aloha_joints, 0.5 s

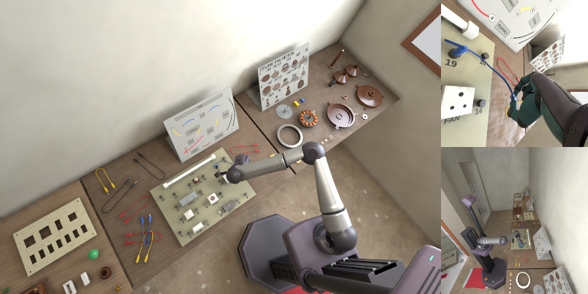R joints -2 75 60 89 76 -94 -83, 524 203 85, -14 -45 -88, 96 -29 0, 2, tips 18 33 107, 20 55 109, 6 45 63, -10 43 56, -22 42 51. Torso joints 735. Base. Camera 186 567 1323, 36 -20 -91, -30 -95 9
[-0.033, 1.302, 1.046, 1.557, 1.321, -1.642, -1.444, 0.02, 0.018, 0.033, 0.107, 0.020, 0.055, 0.109, 0.006, 0.045, 0.063, -0.010, 0.043, 0.056, -0.022, 0.042, 0.051, 0.735, 0.000, 0.000, 0.000]

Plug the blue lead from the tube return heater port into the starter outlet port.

[0.055, 1.264, 1.159, 1.656, 1.282, -1.506, -1.248, 0.00, 0.017, 0.037, 0.105, 0.020, 0.047, 0.104, 0.006, 0.045, 0.063, -0.011, 0.043, 0.056, -0.022, 0.042, 0.052, 0.736, 0.000, 0.000, 0.000]
